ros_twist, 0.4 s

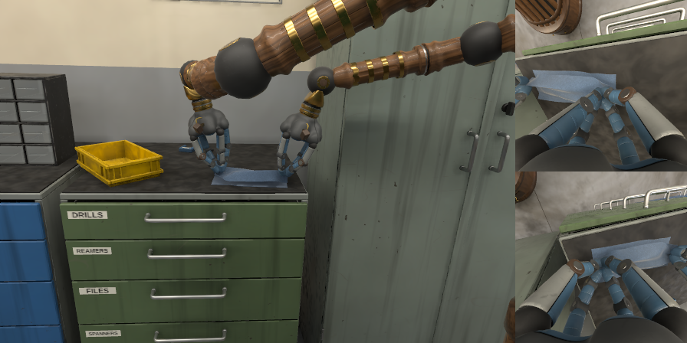R 531 481 1002, 5 30 -95, 80 56 22, 4, tips 0 -10 180, 12 -2 181, -1 13 182, -12 4 181. L 561 689 1004, -4 -25 -97, -60 78 -18, 3, tips 0 12 180, 7 0 183, -2 -11 180, -13 -2 181. Camera -518 647 1344, 95 -7 -31, -6 -100 3

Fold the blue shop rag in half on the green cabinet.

right_twist: {linear: {x: -0.002, y: 0.003, z: 0.001}, angular: {x: 0.00, y: 0.01, z: -0.02}}
right_gripper: {position: 0.000}
right_thumb: {thumb_x: 0.000, thumb_y: 0.000, thumb_z: 0.000}
right_index: {index_x: 0.000, index_y: 0.000, index_z: 0.000}
right_middle: {middle_x: 0.000, middle_y: 0.000, middle_z: 0.000}
right_ring: {ring_x: 0.000, ring_y: 0.000, ring_z: 0.000}
left_twist: {linear: {x: 0.000, y: 0.001, z: 0.001}, angular: {x: 0.00, y: 0.01, z: -0.02}}
left_gripper: {position: 0.000}
left_thumb: {thumb_x: 0.000, thumb_y: 0.000, thumb_z: 0.000}
left_index: {index_x: 0.000, index_y: 0.000, index_z: 0.000}
left_middle: {middle_x: 0.000, middle_y: 0.000, middle_z: 0.000}
left_ring: {ring_x: 0.000, ring_y: 0.000, ring_z: 0.000}
